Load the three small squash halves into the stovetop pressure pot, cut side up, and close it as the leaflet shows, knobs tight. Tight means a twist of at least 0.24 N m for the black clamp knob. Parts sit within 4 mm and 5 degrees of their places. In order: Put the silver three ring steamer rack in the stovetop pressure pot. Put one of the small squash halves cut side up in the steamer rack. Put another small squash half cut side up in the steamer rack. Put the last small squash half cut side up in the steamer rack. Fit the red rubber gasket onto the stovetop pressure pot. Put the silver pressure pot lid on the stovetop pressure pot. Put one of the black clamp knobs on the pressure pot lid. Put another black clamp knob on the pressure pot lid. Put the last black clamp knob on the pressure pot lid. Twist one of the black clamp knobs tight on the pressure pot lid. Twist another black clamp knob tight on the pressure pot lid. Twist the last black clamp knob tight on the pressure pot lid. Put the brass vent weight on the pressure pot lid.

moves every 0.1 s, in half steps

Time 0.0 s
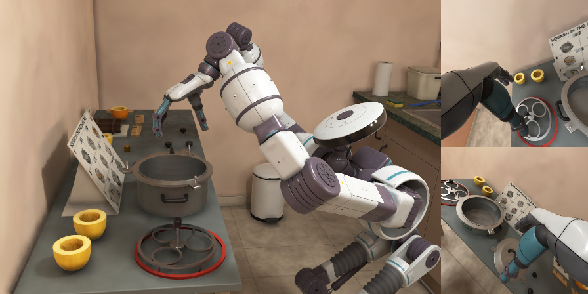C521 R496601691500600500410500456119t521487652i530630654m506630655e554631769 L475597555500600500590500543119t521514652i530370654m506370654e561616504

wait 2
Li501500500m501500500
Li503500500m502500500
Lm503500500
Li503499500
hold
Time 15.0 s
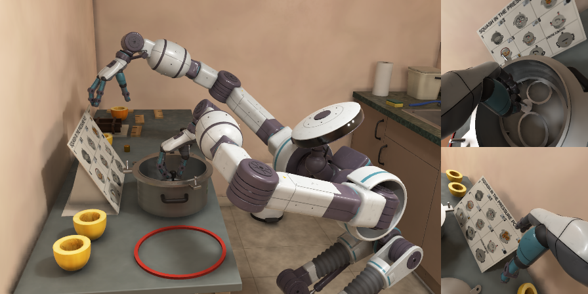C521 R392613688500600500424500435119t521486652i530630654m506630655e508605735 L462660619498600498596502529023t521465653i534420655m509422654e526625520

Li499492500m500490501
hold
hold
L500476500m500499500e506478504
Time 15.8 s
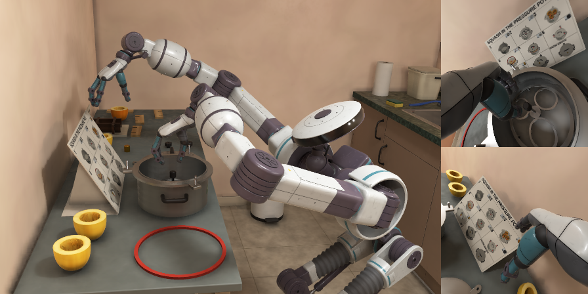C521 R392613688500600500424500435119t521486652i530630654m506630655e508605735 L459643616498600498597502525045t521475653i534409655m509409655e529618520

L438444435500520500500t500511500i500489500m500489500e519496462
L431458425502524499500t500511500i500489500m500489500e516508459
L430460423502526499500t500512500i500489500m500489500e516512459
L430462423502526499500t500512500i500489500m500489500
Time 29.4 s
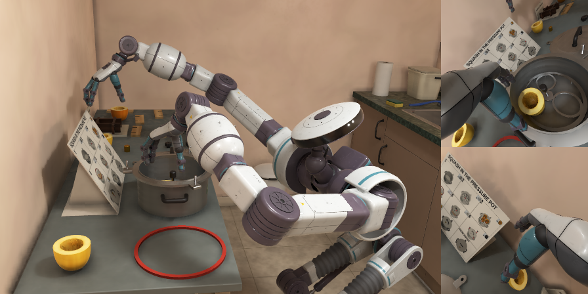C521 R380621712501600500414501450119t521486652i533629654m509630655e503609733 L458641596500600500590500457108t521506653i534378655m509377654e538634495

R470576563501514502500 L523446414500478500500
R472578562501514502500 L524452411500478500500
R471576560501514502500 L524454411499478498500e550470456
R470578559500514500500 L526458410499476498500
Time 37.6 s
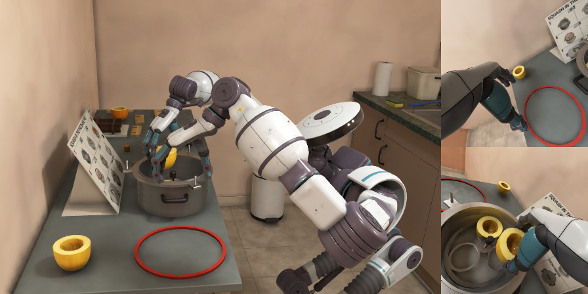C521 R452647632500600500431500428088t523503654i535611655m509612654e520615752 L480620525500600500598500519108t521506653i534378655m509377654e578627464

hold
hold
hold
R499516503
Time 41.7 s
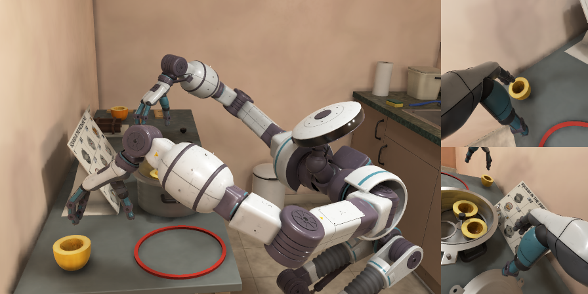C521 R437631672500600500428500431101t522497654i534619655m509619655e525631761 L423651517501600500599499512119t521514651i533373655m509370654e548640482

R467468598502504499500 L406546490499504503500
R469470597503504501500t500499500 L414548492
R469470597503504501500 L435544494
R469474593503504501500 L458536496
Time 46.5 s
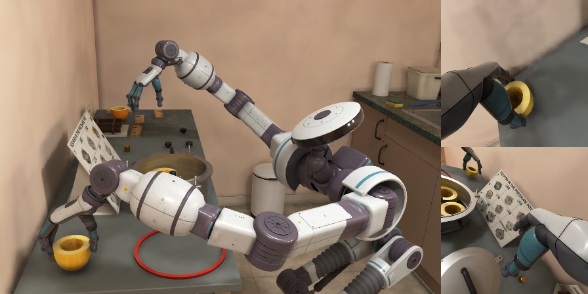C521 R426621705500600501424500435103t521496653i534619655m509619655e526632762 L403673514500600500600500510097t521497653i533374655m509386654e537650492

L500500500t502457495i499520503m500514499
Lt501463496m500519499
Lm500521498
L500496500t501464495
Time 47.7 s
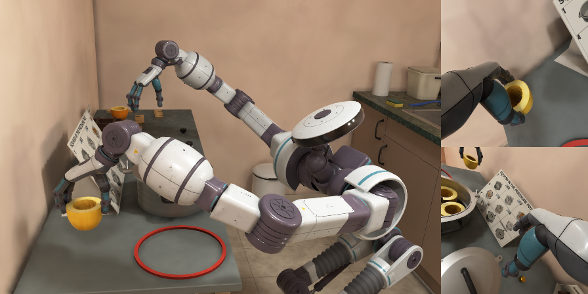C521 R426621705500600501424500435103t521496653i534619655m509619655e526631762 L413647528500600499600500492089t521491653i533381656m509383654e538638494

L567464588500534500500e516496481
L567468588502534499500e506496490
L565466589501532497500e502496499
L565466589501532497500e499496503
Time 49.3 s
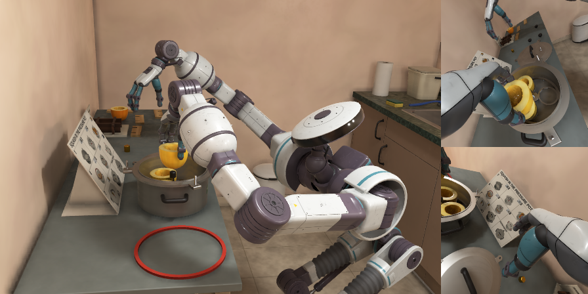C521 R426621705500600501424501435103t521496653i534619655m509619655e526632762 L467632605499600499549500413089t521491653i534381656m509383654e532638502

L565502589501534497500e472508544
L560514584501532497500e476514538
L546538562502524499500
L528558540502514499500
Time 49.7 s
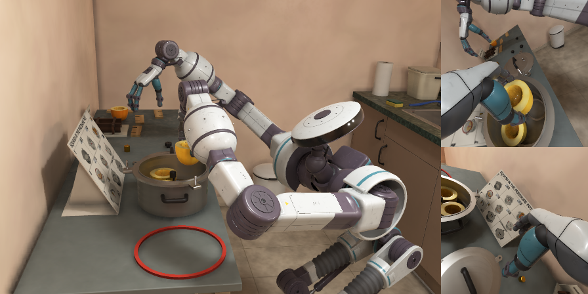C521 R426621705500600501424500435103t521496653i534619655m509619655e526632762 L477637621499600499530500405089t521491653i534381656m509383654e527640510

L512564516501508497500
L503554505
L498530501502500499500
hold
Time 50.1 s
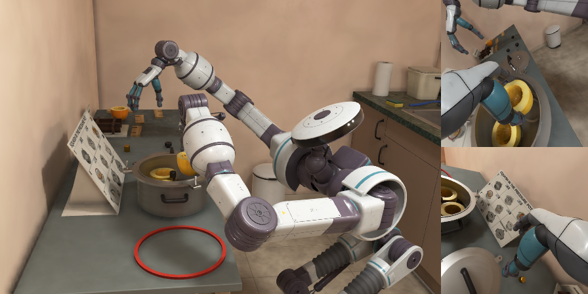C521 R425621705500600501424500435103t521496653i534619655m509619655e526632762 L478647622500600500528500404089t521491653i534381656m509383654e526648509

hold
hold
L500498500
hold
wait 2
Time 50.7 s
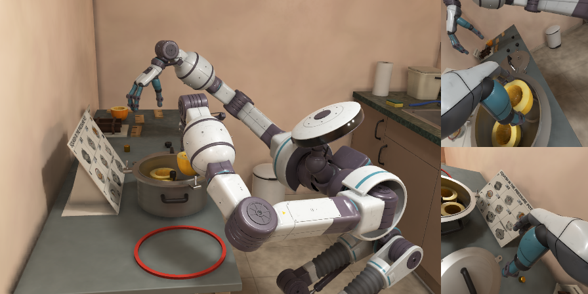C521 R426621705500600501424500435103t521496653i534619655m509619655e526632762 L478647622500600500528500404089t521491653i534381656m509383654e526648509

L503514496
L503530492
L500548491e507528481
L500556496e506532484
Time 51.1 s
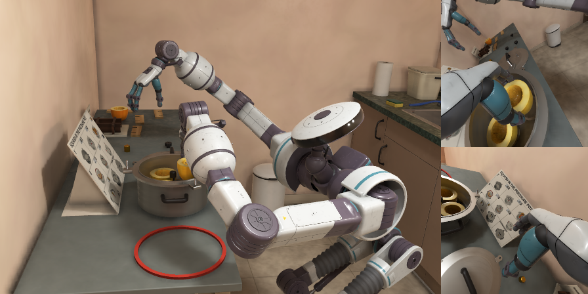C521 R426621705500600501424500435103t521496653i534619655m509619655e526632762 L478652621500600500529500404089t521491653i534381656m509383654e527652507

L500560500e505538487
L500556500e506536488
L502544499
L502528499
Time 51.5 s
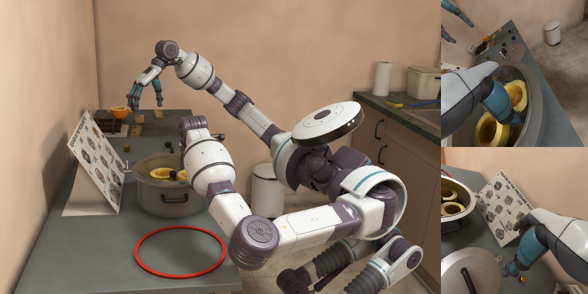C521 R426621705500600501424500435103t521496653i534619655m509619655e526632762 L478664621500600500528500404089t521491653i534381656m509383654e528659504

L502520499
L500516500
L500510500
hold
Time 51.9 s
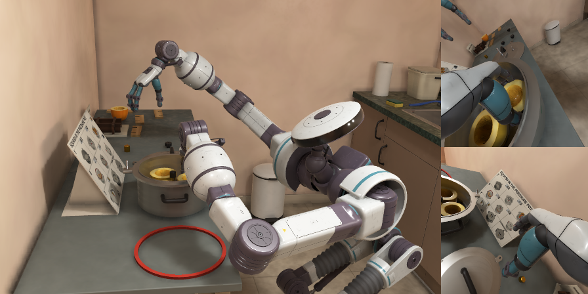C521 R426621705500600501424500435103t521496653i534619655m509619655e526632762 L478668621500600500528500404089t521491653i534381656m509382654e528662504

hold
L500502500t500473497i499510501m501515499
Lt500491500i500503501m500505500
L502500499t500501500i500500501m500500501
Li500499500m500499500
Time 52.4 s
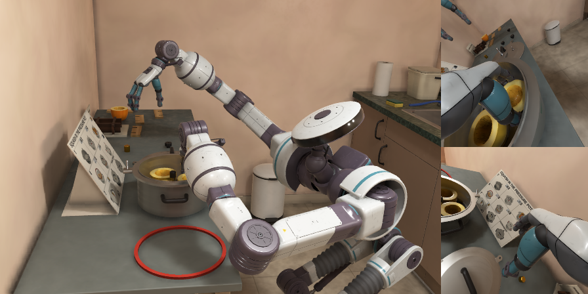C521 R426621705500600501424500435103t521496653i534619655m509619655e526632762 L478669621500600500528500404092t521492653i534378656m509381655e528662504

L500498500t500501500
L500498500i499502500m500500499
Lt501502500i499500500m500498500
Lt501507500i500495499m500493500
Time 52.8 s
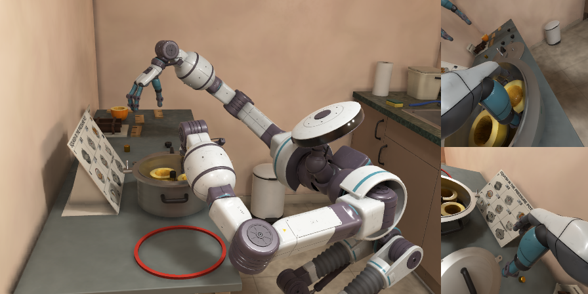C521 R426621705500600501424500435103t521496653i534619655m509619655e526632762 L478668621500600500528500404095t521494653i534378656m509380654e528662504

Lt501512499i500493498m500490500
Lt500512500i500493498m500494500
L500496500t500507500i500496499m500499500
L500476500m500503500
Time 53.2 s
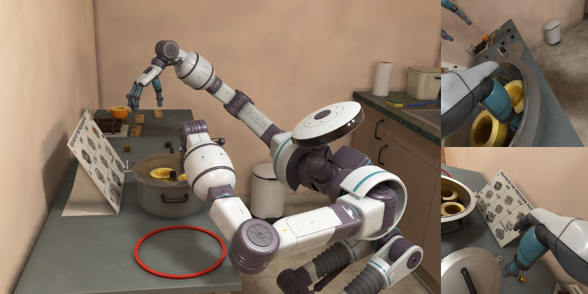C521 R426621705500600501424500435103t521496653i534619655m509619655e526632762 L478668621500600500528500404116t521507653i534370654m509372654e528662504

L500452500t500499500m500504500
L499420498m500504500e494446514
L501400493t500498500i500504501m500501500e497432512
L508398476500492500500t500495500i500507501m500504500e509430496
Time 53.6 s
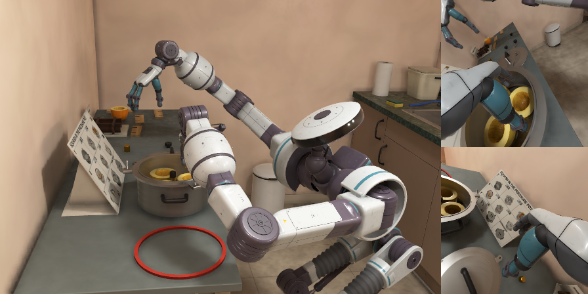C521 R426621705500600501424501435103t521496653i534619655m509619655e526632762 L478653620500600500528500404112t521506653i534371654m509376654e527652506

L516410455500484500500t500492500i500510501m500507500
L522436425500478500500t500490500i500510500m500510500
L527460407500472500500t500490500i500510500m501511500
L528480398500468500500t500489500i500510500m501511500e563488414
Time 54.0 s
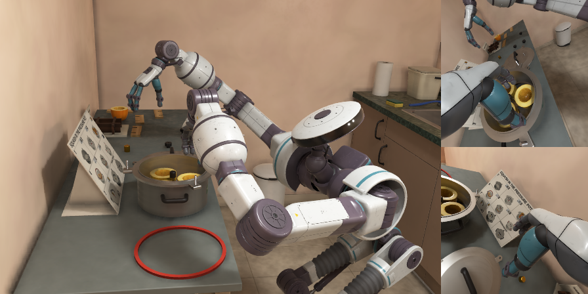C521 R426621705500600500424500435103t521496653i534619655m509619655e526632762 L483639606499600500543500410090t522495653i534385655m509386654e535644496

L528488396500468500500t500489500i500510500m500511500e569492413
L529496395499468498500t500489500i500510500m500511500e572496419
L532500396499468498500t500490500i500510500m500511500
L530506397499468498500t500491500i500511500m500511500
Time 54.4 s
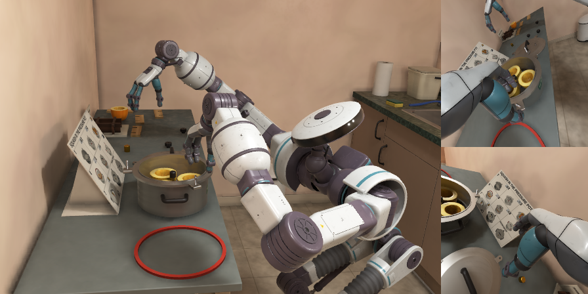C521 R426621705500600500424500435103t521496653i534619655m509619655e526632762 L490637585500600500563500422064t522482653i533397655m509399654e551643479

L528512398500468500500t500492500i500511500m500510500
L529522399500468500500t500499500i500505500m500505500
L530530401499468498500t500498500i500505500m500504500e589516435
L530540406499470498500t500502500i500502500m500501500e591518441
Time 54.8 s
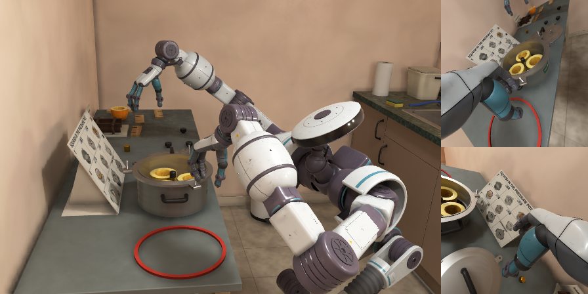C521 R426621705500600500424500435103t521496653i534619655m509619655e526632762 L496641566499600501578501437049t522477653i533406655m509408654e569648465

L529546408497472499500t500492499i500506499m500504499
L528554411498472501500t500499500i500502500m500501500
L526560412500472500500t500496500i500503500m500502500
L527564414499474498500t500501500i500499500m500499500
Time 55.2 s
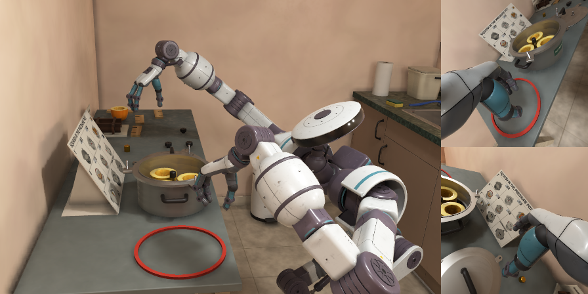C521 R426621705500600500424500435103t521496653i534619655m509619655e526632762 L503653544499600500591501458043t522474653i533410655m509411654e589655454

L527566418499476498500m500499500e595528468
L521574437500480500500
L515578457500484500500
L507572477
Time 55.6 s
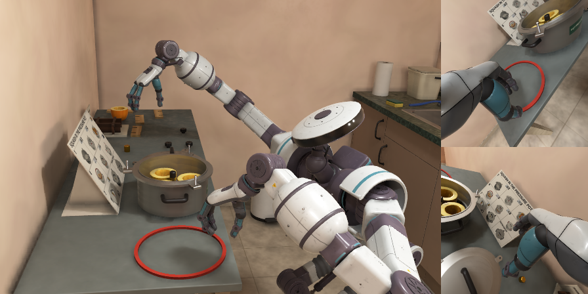C521 R426621705500600500424500435103t521496653i534619655m509619655e526632762 L508668530500600501596501472044t522474653i533410654m509410654e607662449

L501554488
L500530496
hold
L500500500498498501500
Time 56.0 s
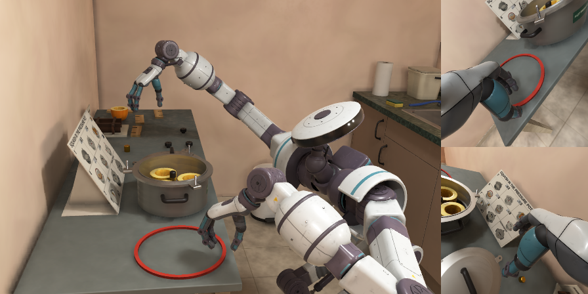C521 R426621705500600501424500435103t521496653i534619655m509619655e526632762 L509676529500600500596500473044t522474653i533410654m509410654e610666448

hold
L500500500
hold
hold
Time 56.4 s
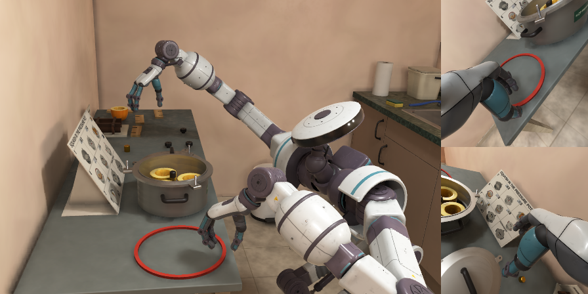C521 R426621705500600501424500435103t521496653i534619655m509619655e526632762 L509676529500600500596500474044t522474653i533410654m509410654e610666448

L500514500
L500528500
L500538500
L500536500e513508498
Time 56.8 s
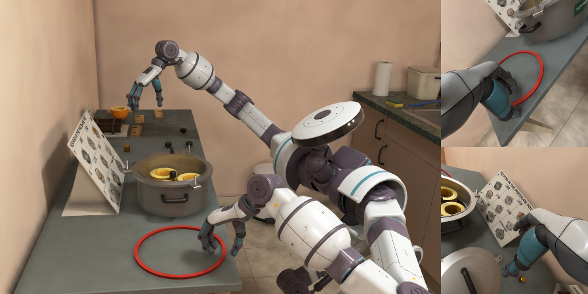C521 R426621705500600501424500435103t521496653i534619655m509619655e526632762 L508680529500600500596500474044t522474653i533410654m509410654e612668448

L500530500
L502522499
L500512500
L500504500
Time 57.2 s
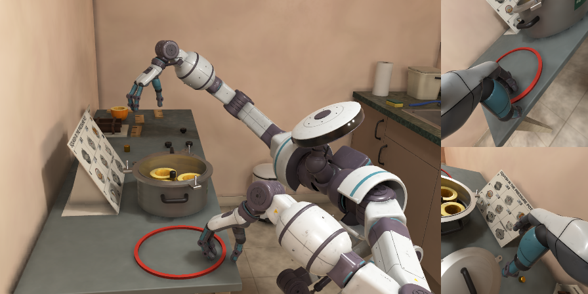C521 R426621705500600501424500435103t521496653i534619655m509619655e526632762 L509685529500600500596500474044t522474653i533410654m509410654e613669448

hold
hold
hold
L517500503t500497500i500503500m500503500
L536502505t500494500i500507500m500506500
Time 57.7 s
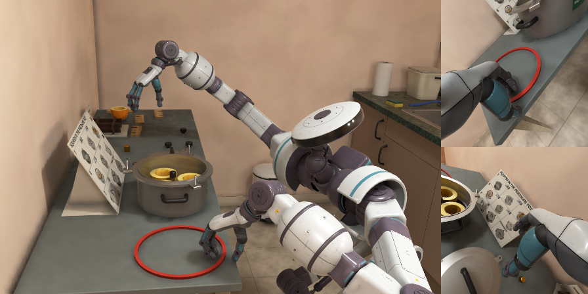C521 R425621705500600501424500435103t521496653i534619655m509619655e526632762 L511685529500600500596500474041t522473653i533411654m509411654e614669448

L549500505t500491500i500510500m500509500
L552500506t500496500i500502500m500501500
L552502506t501488497i499504498m500504498
L552504506t502479493i499508497m499507496
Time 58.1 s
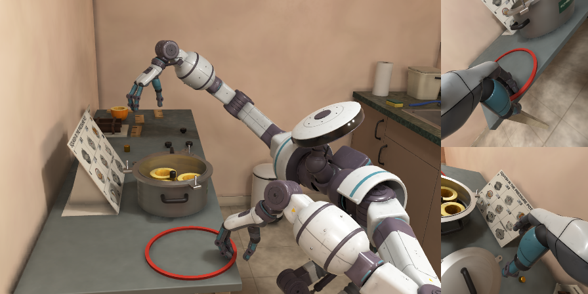C521 R426621705500600500424500435103t521496653i534619655m509619655e526632762 L521685531499600499596501474025t522462652i533417654m509417653e623668447

L551502504t502477492i499511497m499510496
L546502504t502482494i499511497m499510497
L530508503i499509498m500507499
L514516502t500498500i500506499m500504500
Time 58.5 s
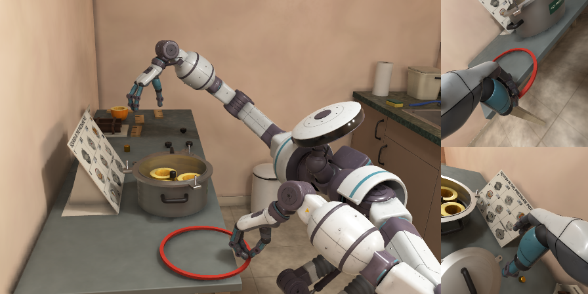C521 R426621705500600500424500435103t521496653i534619655m509619655e526632762 L530687532499600499596501474000t524445647i532427651m508428650e632667447

Lt500497500m500503501
L500506500i500504500m500503501
Lt499502502i500500501m500499502
Lt499500501i500500501m500499501
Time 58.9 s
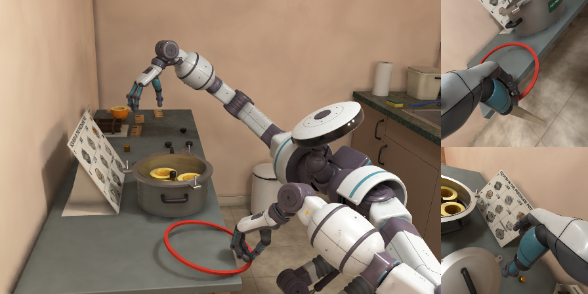C521 R426621705500600501424500435103t521496653i534619655m509619655e526632762 L530688532499600499596500474000t523445648i533429652m508429651e633668447

Lt500497500i500504500m500502500
Lt500495499m500504499
Lt500494498i499506499m500505499
Lt499500500i500502499m500502500
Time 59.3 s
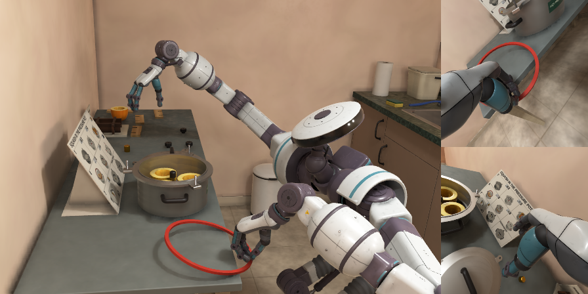C521 R426621705500600501424500435103t521496653i534619655m509619655e526632762 L530688532500600500596500474000t523444648i533431653m508432651e633668447

Lt499505502i500500501m500499501
Lt499508503i500498501m501496502
Li500498501
Lt500504502i500499500m500499501
Lt500501501i500501500
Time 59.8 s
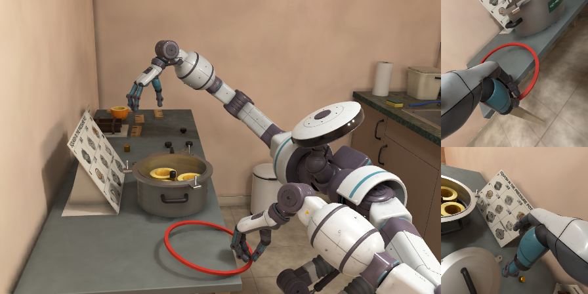C521 R426621705500600501424500435103t521496653i534619655m509619655e526632762 L530688532500600500596500474002t522451651i533429654m509429653e633668447

Lt500499500
L500500500t500499500
L498498501t500503501i500499500m500499501e498490501
L498496501t500508501i501495500m501495501e498490501
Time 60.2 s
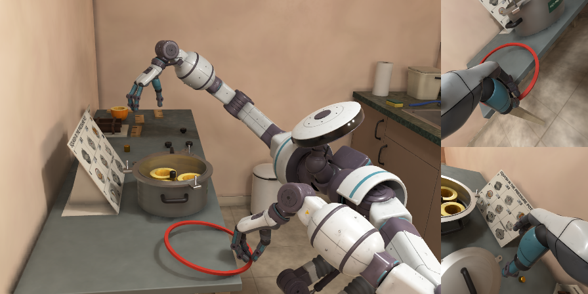C521 R426621705500600501424500435103t521496653i534619655m509619655e526632762 L530688532500600500596500474002t522452652i533430654m508429653e632667447

L498496501t500510501i501493500m501493501e499500498
Lt499509501i501494501e498500501
Lt499506501i500497501
Li500497500m500497500
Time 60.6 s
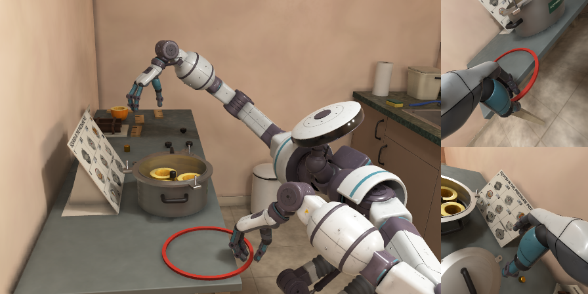C521 R426621705500600501424500435103t521496653i534619655m509619655e526632762 L529687532500600500596500474019t521462653i534423655m509423654e632666447

Lt500504500i500496500m500496500
L500502500
hold
L500500500
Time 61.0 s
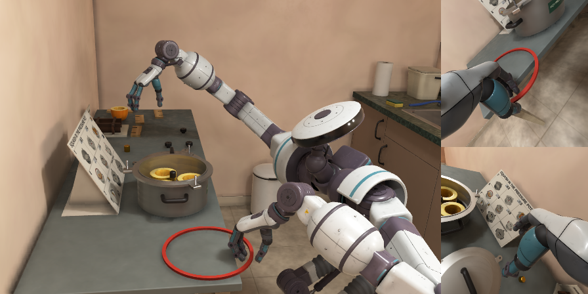C521 R426621705500600501424500435103t521496653i534619655m509619655e526632762 L529687532500600500596500474027t521466653i534419655m509419654e632667447

hold
L500500500
L500504500
hold
hold
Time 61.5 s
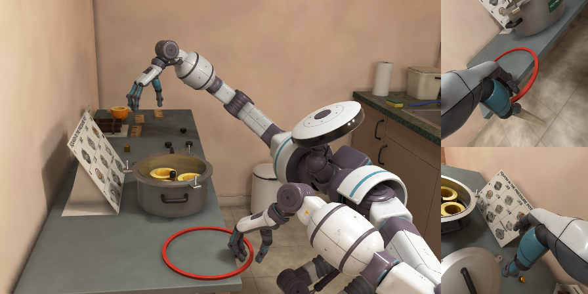C521 R426621705500600501424500435103t521496653i534619655m509619655e526632762 L529688532500600500596500474027t521466653i534419655m509419654e632667447

hold
L502500499
L504502500t500498500i500502500m500501500
Lt500495500i500505500m500505500
Li500505500
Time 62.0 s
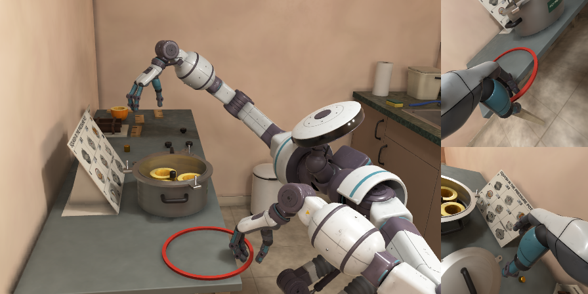C521 R426621705500600501424500435103t521496653i534619655m509619655e526632762 L530688532499600500596500474021t521463653i534422655m509421654e633667447

Lt500495500i500505500m500505500
Lt500496500i500506500m500505500
Lt500496500i500506500m500505500
Lt500496500i500506500m500505500
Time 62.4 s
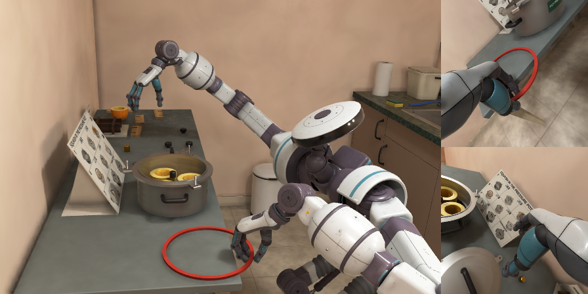C521 R426621705500600501424500435103t521496653i534619655m509619655e526632762 L530688532500600500596500474010t521458653i534428655m509427654e633667447

Lt500496500i499500499m500505500
Lt500501500m500505500
Lt500501500m500502500
Lt501489497i499508499m499504498
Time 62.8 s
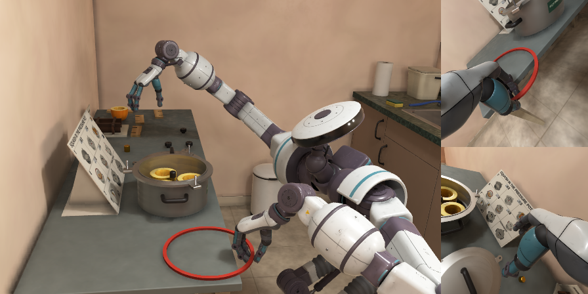C521 R426621705500600501424500435103t521496653i534619655m509619655e526632762 L530688532499600500596500474009t521458653i533427654m510431655e633667447

Lt502477492i498513497m499508495
Lt503470488i498516495m498512493
hold
Lm499512494
Lt503472489i497515494
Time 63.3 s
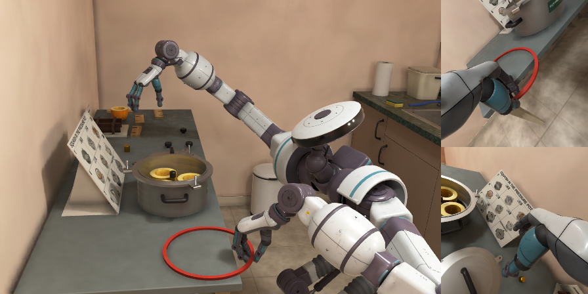C521 R426621705500600501424500435103t521496653i534619655m509619655e526632762 L530688532499600500596500474004t522455653i534430655m508431654e633667447

hold
hold
L500478500
L500452500
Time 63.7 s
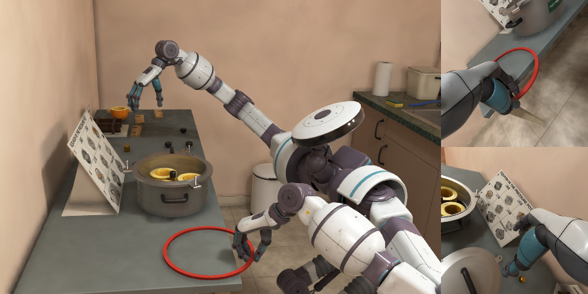C521 R426621705500600501424500435103t521496653i534619655m509619655e526632762 L530687532499600500597500474004t522455653i534431655m510431654e633666447

L500428500
L501416502
L501408502
L500408500m497515492e463462502
